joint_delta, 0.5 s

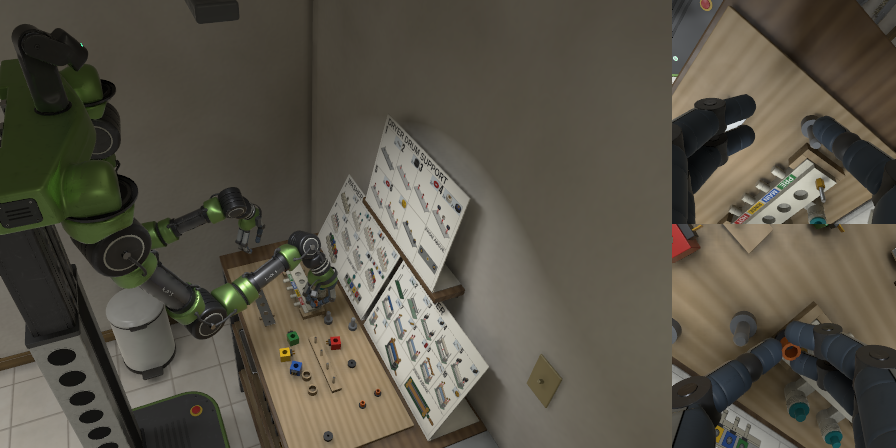R joints -20 18 84 -27 -83 -125, 580 -75 107, -10 7 -99, -80 58 12, 2, tips 0 -9 145, 12 10 146, -12 11 146. L joints -5 -8 117 -25 -77 -142, 459 235 124, 0 0 -100, 82 57 0, 39, tips 0 29 146, 12 -27 146, -12 -27 146. Torso joints 759. Base. Camera 172 -1090 1353, 31 70 -65, 92 -38 4

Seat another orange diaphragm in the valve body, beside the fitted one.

R393604324471515628498t500503499i500498499m500499500 L500500500500500500501t500500500i500500500m500500500 B500500500
